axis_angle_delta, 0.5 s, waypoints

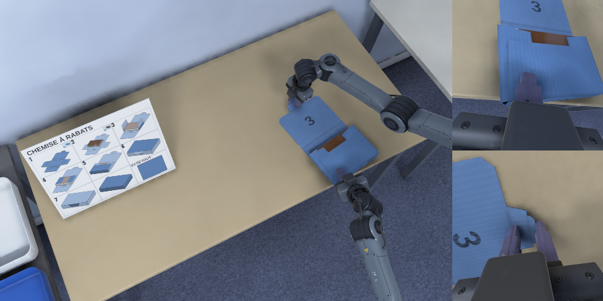R 585 -593 19, 4 -5 -100, 68 -73 6, 26. L 416 -299 55, 29 -75 -59, -87 -47 17, 0. Base. Camera 731 349 1520, 5 -42 -90, -99 -12 0

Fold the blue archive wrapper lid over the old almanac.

right position: -0.7 0.7 -1.0; rotation: -0.72 -0.69 0.07 4.4; gripper: 1.6
left position: -0.2 0.2 -0.7; rotation: 0.92 0.39 0.02 0.7
base: 0.0 0.0 0.0
